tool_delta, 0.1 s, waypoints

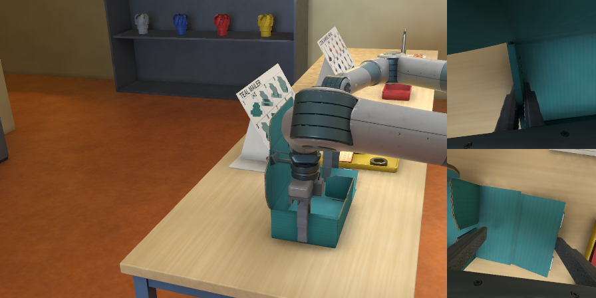R 297 690 1450, -5 99 -14, 36 15 92, 128. L 166 708 1125, -1 100 0, 37 1 93, 9. Base. Camera 1511, -2 38 92, 100 5 0

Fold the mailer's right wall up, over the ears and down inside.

R499487470524500499499 L499502503500499500495 B500500500
